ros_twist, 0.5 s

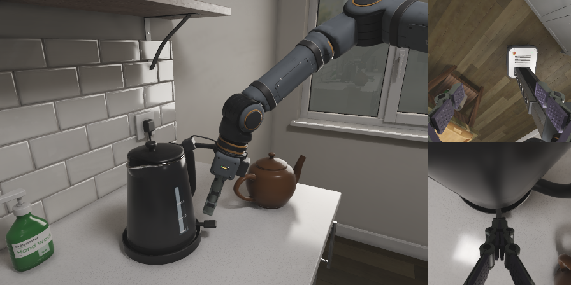R 492 -516 84, 29 -12 -95, -38 -93 0, 0. L 307 302 414, 0 0 -100, 0 -100 0, 106. Camera 624 42 428, -24 -92 -32, -97 25 -1

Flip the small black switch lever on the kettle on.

right_twist: {linear: {x: 0.000, y: -0.003, z: -0.052}, angular: {x: 0.00, y: 0.00, z: 0.00}}
right_gripper: {position: 0.000}
left_twist: {linear: {x: 0.000, y: 0.000, z: 0.000}, angular: {x: 0.00, y: 0.00, z: 0.00}}
left_gripper: {position: 0.106}
